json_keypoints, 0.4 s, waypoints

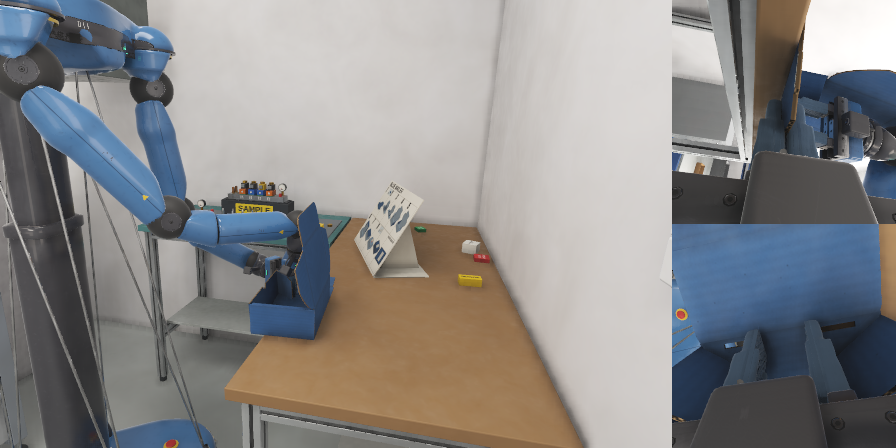R 528 135 18, 2 24 -97, 100 -7 0, 36. L 480 258 2, 78 -62 0, 0 1 100, 6. Base. Camera 706 -943 507, -8 96 -25, 100 9 3
{"right": {"points": [525.7, 106.1, 134.2, 500.0, 137.2, 17.8, 555.5, 133.4, 17.8]}, "left": {"points": [386.2, 332.3, 1.5, 480.1, 257.6, 14.6, 480.0, 257.5, -11.5]}, "base": [0.0, 0.0, 0.000]}

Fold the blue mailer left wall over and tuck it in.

{"right": {"points": [526.2, 105.1, 127.1, 500.2, 135.9, 10.7, 556.0, 132.0, 10.6]}, "left": {"points": [386.2, 331.9, 16.5, 480.1, 256.6, 19.6, 480.1, 258.5, -0.6]}, "base": [0.1, 0.0, 0.000]}
